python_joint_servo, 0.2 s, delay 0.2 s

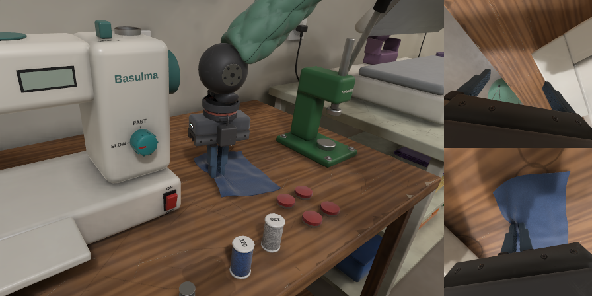R joints -9 123 -25 128 99 -44 88, 484 -569 14, 0 0 -100, -86 -51 0, 8. L joints 86 25 -80 100 87 -98 74, 750 -29 129, 0 0 -100, 0 -100 0, 110. Torso joints 537. Camera 420 -18 348, 9 -89 -45, -99 -13 6
right.servo_j([-0.154, 2.140, -0.428, 2.231, 1.734, -0.774, 1.544])
right.gripper.move(0.008)
left.servo_j([1.493, 0.441, -1.405, 1.750, 1.519, -1.711, 1.299])
left.gripper.move(0.110)
torso.move(0.537)

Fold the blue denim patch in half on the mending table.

right.servo_j([-0.144, 2.141, -0.443, 2.234, 1.734, -0.770, 1.538])
right.gripper.move(0.003)
